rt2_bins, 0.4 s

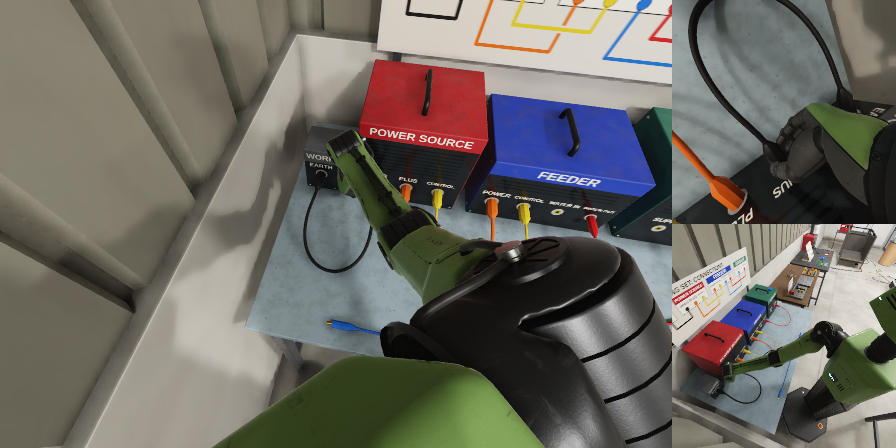R 533 -428 85, -14 -77 -62, 43 52 -74, 27, tips 17 26 124, 25 68 126, 6 66 125, -10 43 56. Base. Head -33 58. Camera 108 -39 800, 44 -29 -85, -55 -84 0

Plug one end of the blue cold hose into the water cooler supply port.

0 92 173 158 138 147 121 150 127 125 128 128 132 128 128 132 128 128 126 135 128 128 128 128 128
